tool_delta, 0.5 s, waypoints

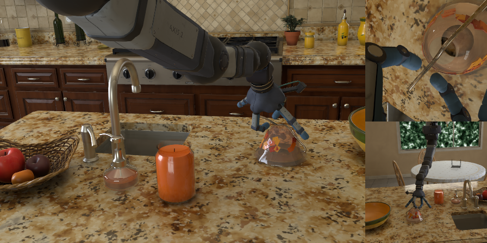R 234 397 1074, 26 86 44, -72 48 -50, 22, tips 0 -19 133, 115 0 129, 0 19 132, -115 0 129. Base. Camera 1411, -2 33 94, 100 5 0

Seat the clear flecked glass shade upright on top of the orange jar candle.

R500500500500500500483t500510500i500500500m500491500r500500500
